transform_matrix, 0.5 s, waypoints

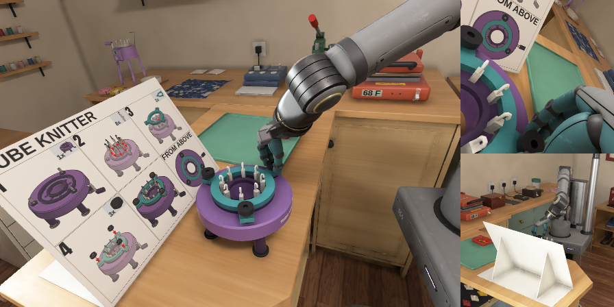R 458 0 120, 0 0 -100, 55 -84 0, 20, tips 13 23 104, 18 55 105, 3 56 105. Base. Camera 419 448 425, 23 -82 -52, -97 -20 -11
matrix: 0.837 0.548 -0.002 0.458 0.548 -0.837 0.004 0.000 0.001 -0.004 -1.000 0.120; gripper: 0.020; thumb: 0.013 0.023 0.104; index: 0.018 0.055 0.105; middle: 0.003 0.056 0.105
base: 0.000 0.000 0.000

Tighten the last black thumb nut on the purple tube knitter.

matrix: 0.922 -0.387 0.007 0.457 -0.387 -0.922 -0.004 -0.001 0.007 0.001 -1.000 0.121; gripper: 0.005; thumb: 0.015 0.043 0.097; index: 0.017 0.043 0.101; middle: 0.004 0.049 0.103
